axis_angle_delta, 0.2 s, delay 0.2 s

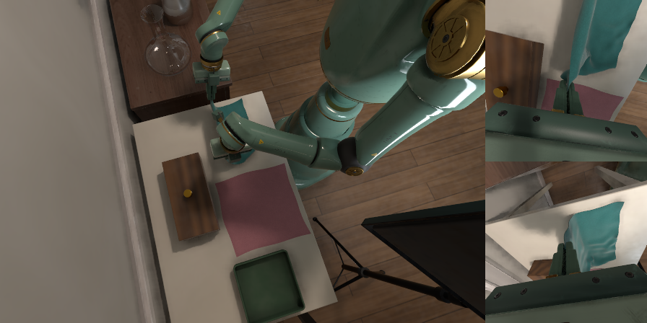R 475 49 935, 9 33 -94, -95 -26 -18, 3. L 402 269 956, 13 -3 -99, -94 -32 -12, 2. Base. Camera 351 517 1738, 1 -28 -96, -100 -4 0

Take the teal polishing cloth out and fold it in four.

right position: 0.4 0.1 -1.6; rotation: 0.01 -0.96 -0.27 2.8; gripper: 0.5
left position: 0.5 0.1 -1.7; rotation: 0.23 -0.97 0.05 1.4; gripper: 0.0
base: 0.0 0.0 0.0
